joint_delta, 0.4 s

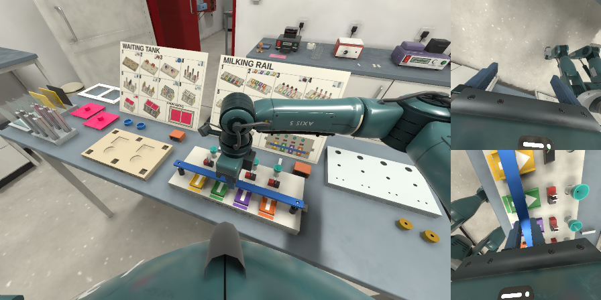R joints 86 21 -90 108 -94 90 19, 381 -22 83, 0 0 -100, 93 -37 0, 19. L joints 94 115 -72 127 -78 109 3, 217 471 206, 0 0 -100, -19 -98 0, 110. Torso joints 402. Base. Head 0 45. Camera 110 0 472, 70 0 -71, 0 -100 0

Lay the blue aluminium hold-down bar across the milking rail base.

R492501493498489493498491
